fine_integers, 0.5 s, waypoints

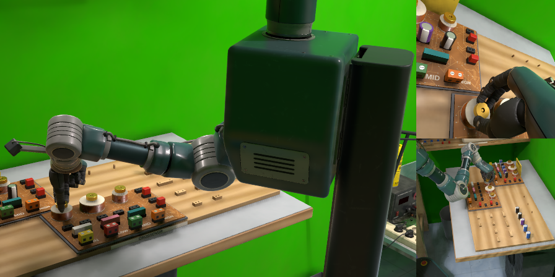R 562 -135 58, 1 0 -100, 51 -86 0, 17, tips 15 30 124, 24 62 125, 6 62 125, -10 43 56, -22 42 51. Base. Camera -150 931 705, 31 -88 -36, -94 -35 4
56189,-13519,5850,30275,8312,173,1739,1517,2982,12433,2420,6213,12476,586,6227,12500,-994,4300,5579,-2195,4220,5075,0,0,0

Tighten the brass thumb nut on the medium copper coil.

56244,-13550,5884,28848,12366,43,1912,1536,2877,12434,2408,6319,12478,587,6325,12500,-1006,4324,5569,-2159,4220,5065,-9,-3,-3
